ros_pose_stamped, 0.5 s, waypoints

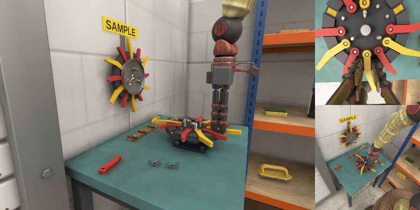R 452 -182 90, 0 0 -100, -9 -100 0, 22. Base. Camera 430 372 260, 39 -90 -21, -92 -39 0
pose: {position: {x: 0.4520, y: -0.1823, z: 0.0898}, orientation: {x: -0.999, y: 0.046, z: 0.001, w: 0.001}}
gripper: {position: 0.0225}
base: {forward: 0.0000, left: 0.0000, turn_left: 0.000}

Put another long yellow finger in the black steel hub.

pose: {position: {x: 0.4459, y: -0.2516, z: 0.1125}, orientation: {x: -0.999, y: 0.045, z: 0.002, w: -0.002}}
base: {forward: 0.0001, left: 0.0000, turn_left: 0.001}
